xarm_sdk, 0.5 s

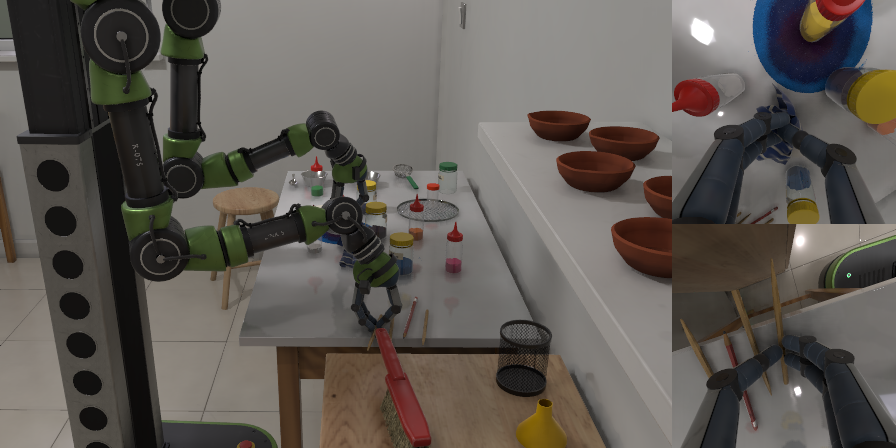R 491 -101 17, 0 0 -100, -98 18 0, 0, tips 0 -10 145, 12 7 146, -12 7 147. L 419 303 95, 0 0 -100, 88 48 0, 0, tips 0 2 141, 12 -3 143, -12 -7 145. Base. Camera 507 -1347 728, -7 93 -37, 100 7 -1
right.set_servo_cartesian([491.2, -100.7, 17.0, 180.0, 0.2, -100.6])
right.set_gripper_position(0)
right.move_thumb(0.0, -10.4, 144.9)
right.move_index(11.5, 6.6, 146.3)
right.move_middle(-11.5, 6.8, 146.8)
left.set_servo_cartesian([418.8, 302.5, 95.3, 179.8, -0.2, 118.7])
left.set_gripper_position(0)
left.move_thumb(0.0, 1.7, 140.9)
left.move_index(11.5, -2.6, 143.2)
left.move_middle(-11.5, -7.1, 145.4)
base.move(0.0, 0.0, 0.0)

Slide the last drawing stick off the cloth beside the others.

right.set_servo_cartesian([491.2, -99.9, 16.4, 180.0, 0.2, -100.6])
right.set_gripper_position(62)
right.move_thumb(0.0, -14.7, 145.1)
right.move_index(11.5, 10.6, 146.4)
right.move_middle(-11.5, 12.1, 146.6)
left.set_servo_cartesian([418.8, 302.7, 95.3, 179.8, -0.2, 118.7])
left.move_thumb(0.0, -10.0, 134.6)
left.move_index(11.5, 6.6, 138.7)
left.move_middle(-11.5, 7.7, 138.0)
base.move(0.0, -0.1, 0.0)
